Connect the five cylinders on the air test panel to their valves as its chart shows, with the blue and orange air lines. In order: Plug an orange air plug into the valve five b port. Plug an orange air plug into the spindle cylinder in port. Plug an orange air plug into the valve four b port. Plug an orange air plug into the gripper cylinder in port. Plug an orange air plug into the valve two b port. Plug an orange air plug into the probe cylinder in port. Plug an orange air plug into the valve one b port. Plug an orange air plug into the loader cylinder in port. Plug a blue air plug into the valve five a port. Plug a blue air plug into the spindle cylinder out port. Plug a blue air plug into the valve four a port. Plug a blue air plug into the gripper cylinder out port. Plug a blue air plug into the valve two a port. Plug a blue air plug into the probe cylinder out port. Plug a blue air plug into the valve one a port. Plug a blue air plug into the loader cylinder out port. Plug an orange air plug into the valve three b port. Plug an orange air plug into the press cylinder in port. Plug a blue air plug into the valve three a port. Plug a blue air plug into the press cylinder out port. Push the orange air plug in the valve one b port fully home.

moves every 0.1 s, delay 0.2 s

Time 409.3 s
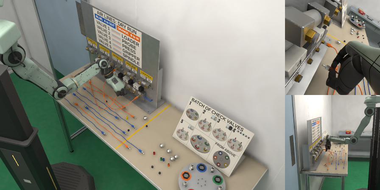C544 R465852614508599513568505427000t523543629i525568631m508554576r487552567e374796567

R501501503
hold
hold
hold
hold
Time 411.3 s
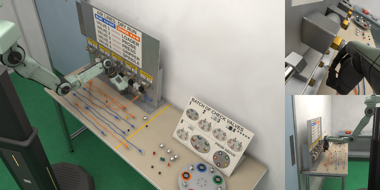C544 R469853618507599515571505430000t523543629i525568631m508554576r487552567e377793570

R504498505502500498500
R504498506502500498500
R504498506
R505498507
R505498508
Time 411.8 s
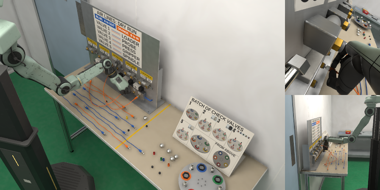C544 R470853620510598517571505429000t521543629i525568631m508554576r487552567e377793570

R506498509501500499500t505517492i504480485
R506497510502500498500
R507497511503500497500
R507498510503500497500
R500501501500500500500t505518489i504481488
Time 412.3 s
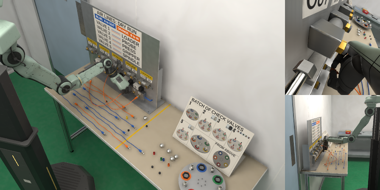C544 R472853621512598519570505429000t519543629i524568631m508554576r487552567e378792571

hold
hold
hold
hold
hold
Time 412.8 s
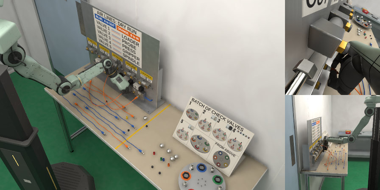C544 R472853621512597519570505429000t520543629i525568631m508554576r487552567e378793570

hold
R500500501
R499500500
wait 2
Rt502510495i501490494
Rt499500500i500499500
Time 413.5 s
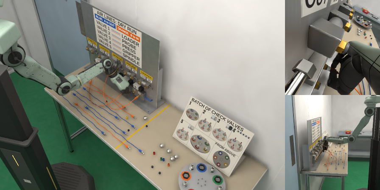C544 R472853621512597519570505429000t520543629i525568631m508554576r487552567e378793570

Rt500499500i500501500
hold
Rt500499500i500501500
Rt500498500i500501500
Rt501494500i500505499m500500501r500500501
Ri500506499m500499506r500498505
Rt502497500i499505499m500500507r500499506
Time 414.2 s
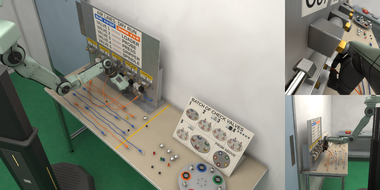C544 R471853621512598519570505429003t520540629i524571631m508554576r487552568e378793570

Rt501501500i499501500m500500507r500499506
R496498496t501502500m499500507r500499506
R490494490t501501500m499499506r500498505
R484490483i500499500r500498504
R480487478500499500500m500500502r500499503
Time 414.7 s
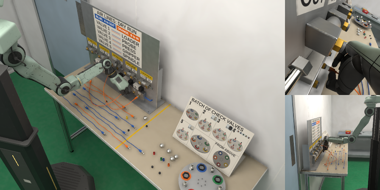C544 R469852619512598519570505429006t522539629i524575631m508552587r487549577e375795568

R477482477499498500500
R475472478499497500500
R475463487499497500500t500496500i500504500m500500501
R477458501499497501500t500495500i499505500
R479457512498497501500t500495500
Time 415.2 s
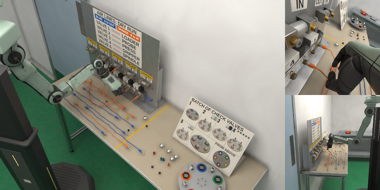C544 R457839608512597519573504432007t522538629i524575631m508552589r487548580e364802557

R480457518498497500500
R477462522499496500500
R472473527499496501500
R467484532499497501500
R464494535499497501500
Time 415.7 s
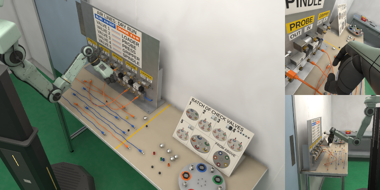C544 R444818618511598517577503436014t522533629i523580631m508552590r487548580e363800564

R463502536499497501500
R464507536499497500500
R466515533499496500500
R469525529500496501500
R472533526500497501500
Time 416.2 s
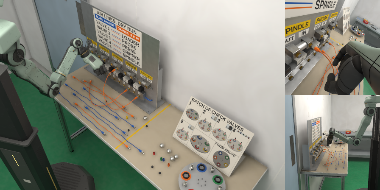C544 R424820637510598516581501441014t522533629i523580631m508552590r487548580e357799571

R474536524500497500500
R474537524500496500500
R474538524500496501500
R475538523500496501500
R476537523500497500500
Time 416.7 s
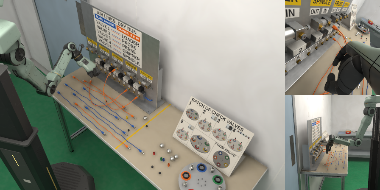C544 R409840650509598515584500446014t522533629i523580631m508552590r487548580e351799573

R478535521500497500500
R483532516500497500500
R489527509
R496520504501498501500
R499513501
